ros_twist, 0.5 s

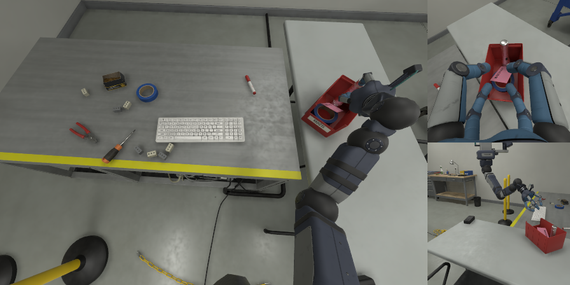R 243 -651 988, 29 -78 -56, -70 23 -68, 46, tips 0 -31 146, 31 0 146, 0 31 146, -31 0 147. Base. Camera 246 -33 1418, 31 -22 -93, -58 -81 0

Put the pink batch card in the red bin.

finished: true
